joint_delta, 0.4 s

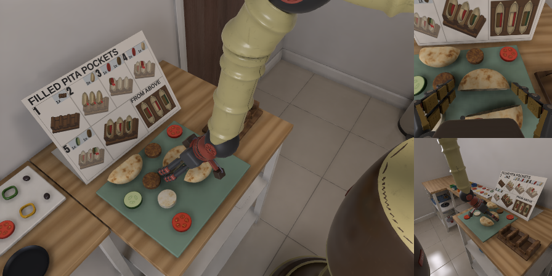R joints -28 42 44 86 19 -28 -4, 607 263 831, 56 13 -82, 22 -98 0, 132. Torso joints 397. Camera 107 532 1635, 50 -38 -78, -60 -80 0

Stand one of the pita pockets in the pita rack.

R500500500500500500500486
